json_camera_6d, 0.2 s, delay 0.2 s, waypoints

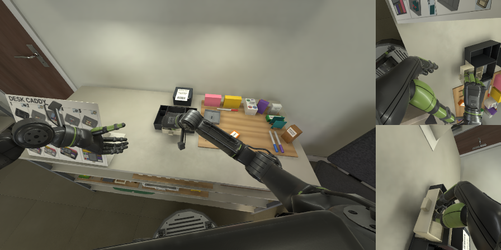R -82 12 699, 4 19 98, -97 -21 8, 0, tips 15 38 126, 24 53 126, 7 54 125, -10 43 56, -22 42 51. L -245 34 505, 88 -16 45, 29 -56 -78, 96, tips 15 12 123, 21 -106 124, 4 -106 125, -13 -107 122, -28 -104 102. Base. Head -8 50. Camera 616, 0 -64 -77
{"right": {"position": [-0.082, 0.012, 0.699], "rotation": [-0.226, 0.957, -0.180, -0.973, -0.214, 0.085], "gripper": 0.000, "thumb": [0.015, 0.038, 0.126], "index": [0.024, 0.053, 0.126], "middle": [0.007, 0.054, 0.125], "ring": [-0.010, 0.043, 0.056], "little": [-0.022, 0.042, 0.051]}, "left": {"position": [-0.245, 0.034, 0.505], "rotation": [-0.372, -0.815, 0.445, 0.292, -0.558, -0.777], "gripper": 0.096, "thumb": [0.015, 0.012, 0.123], "index": [0.021, -0.106, 0.124], "middle": [0.004, -0.106, 0.125], "ring": [-0.013, -0.107, 0.122], "little": [-0.028, -0.104, 0.102]}, "base": [0.000, 0.000, 0.000], "head": [-0.139, 0.874]}

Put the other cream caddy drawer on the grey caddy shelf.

{"right": {"position": [-0.081, 0.013, 0.699], "rotation": [-0.226, 0.957, -0.180, -0.973, -0.214, 0.086], "gripper": 0.017, "thumb": [0.015, 0.030, 0.125], "index": [0.024, 0.063, 0.125], "middle": [0.007, 0.062, 0.125], "ring": [-0.010, 0.043, 0.060], "little": [-0.022, 0.040, 0.054]}, "left": {"position": [-0.245, 0.034, 0.505], "rotation": [-0.372, -0.815, 0.445, 0.293, -0.558, -0.776], "gripper": 0.096, "thumb": [0.015, 0.012, 0.123], "index": [0.021, -0.106, 0.124], "middle": [0.004, -0.106, 0.125], "ring": [-0.013, -0.107, 0.122], "little": [-0.028, -0.104, 0.102]}, "base": [0.000, 0.001, 0.000], "head": [-0.138, 0.872]}
